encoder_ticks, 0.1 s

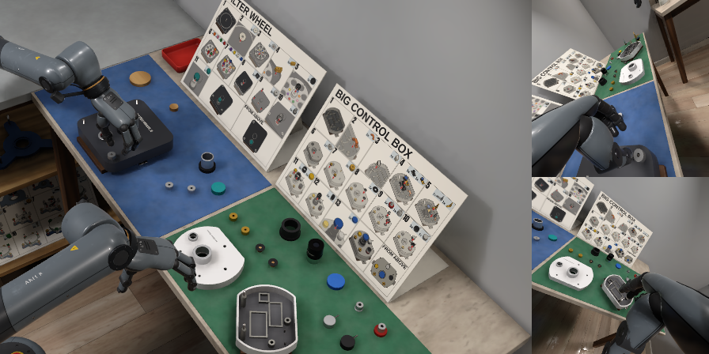R joints 76 120 -63 120 -78 60 -156, 464 -317 1073, 0 0 -100, 100 0 0, 96, tips 17 -13 122, 29 106 123, 6 107 125, -18 107 121. L joints 30 78 -22 133 81 -64 11, 498 172 961, 1 -1 -100, -68 73 -1, 28, tips 17 -25 123, 26 -69 124, 6 -70 124, -13 -40 66. Torso joints 579. Base. Camera 291 -1117 2180, 30 64 -71, 93 -35 8
2918,3416,1332,3418,1156,2732,277,96,17,-13,122,29,106,123,6,107,125,-18,107,121,2391,2931,1792,3565,2971,1324,2177,28,17,-25,123,26,-69,124,6,-70,124,-13,-40,66,579,0,0,2048

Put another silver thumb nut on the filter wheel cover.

2918,3416,1331,3417,1156,2732,277,96,17,-13,122,29,106,124,6,107,125,-18,107,121,2479,2854,1712,3513,2905,1289,2228,26,17,-26,123,25,-69,124,6,-69,124,-13,-40,66,579,0,0,2048
